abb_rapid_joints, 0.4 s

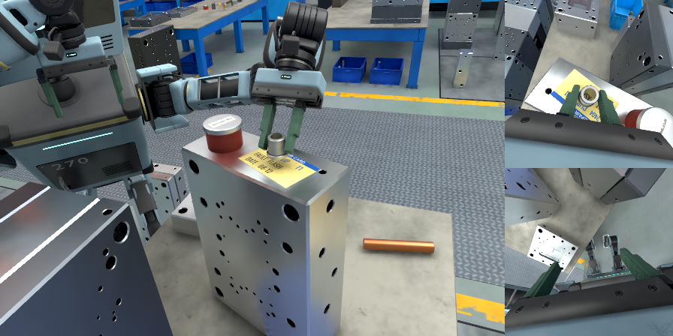R joints 161 -4 -67 75 -58 115 -86, 381 69 505, -6 0 -100, 0 -100 0, 110. L joints 140 49 -59 66 -79 90 -25, 674 346 470, 45 -50 -74, -74 -67 0, 35. Torso joints 198. Camera 1161 129 761, -80 28 -53, 38 92 -9
T_ROB_R: MoveAbsJ [161.3,-3.6,-66.8,75.4,-57.7,114.9,-86.2], vmax, fine, tool0;
T_ROB_R: g_MoveTo 110.0;
T_ROB_L: MoveAbsJ [139.7,48.9,-59.4,65.8,-79.4,90.5,-25.4], vmax, fine, tool0;
T_ROB_L: g_MoveTo 34.5;
Set_torso [198.0];

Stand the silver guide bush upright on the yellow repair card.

T_ROB_R: MoveAbsJ [161.4,-3.5,-66.8,75.5,-57.7,114.9,-86.2], vmax, fine, tool0;
T_ROB_L: MoveAbsJ [137.4,50.3,-59.2,68.2,-79.2,88.7,-25.3], vmax, fine, tool0;
T_ROB_L: g_MoveTo 24.5;
